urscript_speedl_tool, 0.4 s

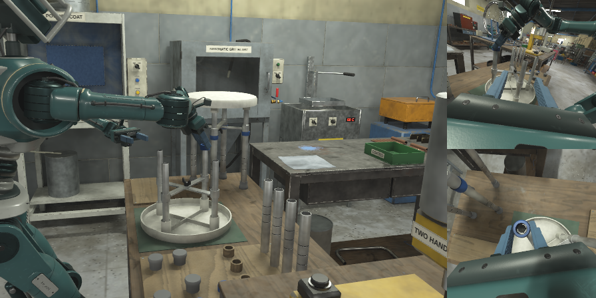R -62 345 1412, 42 85 32, 61 0 -80, 34. L -323 357 1513, 68 0 -73, -73 0 -68, 56. Base. Camera 607, 1 25 97, 100 -2 0

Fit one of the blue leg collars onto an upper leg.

speedl(in_tool([-0.005, 0.000, 0.009, 0.00, 0.00, 0.00]), a=5) # right
rq_move(254) # right
speedl(in_tool([0.000, 0.000, 0.000, 0.00, 0.00, 0.00]), a=5) # left
rq_move(126) # left
set_base([0.000, 0.000, 0.000])
